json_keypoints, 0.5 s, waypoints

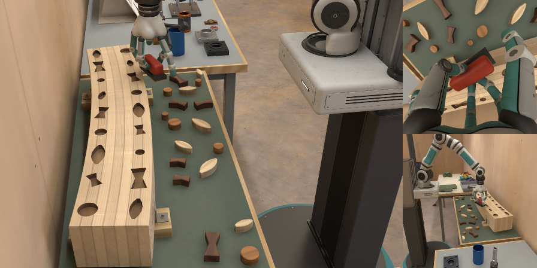R 523 -186 194, 0 0 -100, 95 31 0, 29, tips 0 -22 146, 89 -29 145, 12 20 145, -10 21 145, -110 -36 130. Base. Camera 580 1144 826, -13 -82 -56, -99 15 0
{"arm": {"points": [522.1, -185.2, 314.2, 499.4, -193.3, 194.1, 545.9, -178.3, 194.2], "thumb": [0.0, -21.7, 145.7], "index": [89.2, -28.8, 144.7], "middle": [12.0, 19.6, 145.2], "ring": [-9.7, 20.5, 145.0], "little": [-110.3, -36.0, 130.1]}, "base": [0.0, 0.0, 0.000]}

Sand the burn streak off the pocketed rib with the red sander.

{"arm": {"points": [476.1, -73.6, 294.8, 460.9, -81.7, 174.8, 490.8, -65.5, 174.8], "thumb": [0.0, 2.4, 131.1], "index": [89.1, -28.7, 144.7], "middle": [2.1, 2.4, 134.4], "ring": [-1.3, 1.4, 133.9], "little": [-111.6, -36.3, 128.9]}}
